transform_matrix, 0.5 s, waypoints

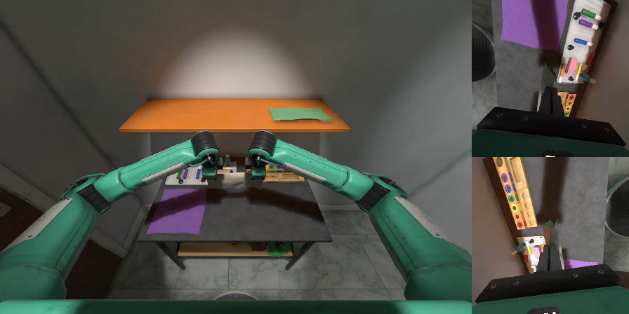R 566 -77 277, 31 0 -95, -95 0 -31, 2. L 567 92 275, 31 0 -95, 95 0 31, 2. Base. Head 0 43. Camera 140 0 771, 73 0 -68, 0 -100 0
right matrix: -0.003 -0.951 0.311 0.566 -1.000 0.003 0.001 -0.077 -0.002 -0.311 -0.951 0.277; gripper: 0.002
left matrix: -0.002 0.952 0.306 0.567 1.000 0.001 0.005 0.092 0.004 0.306 -0.952 0.275; gripper: 0.002
base: 0.000 0.000 0.000
head: 0.002 0.749

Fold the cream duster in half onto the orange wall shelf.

right matrix: -0.002 -0.853 0.521 0.573 -1.000 0.002 0.000 -0.078 -0.001 -0.521 -0.853 0.377; gripper: 0.001
left matrix: -0.003 0.856 0.517 0.573 1.000 0.000 0.004 0.093 0.004 0.517 -0.856 0.375; gripper: 0.000
head: 0.005 0.749
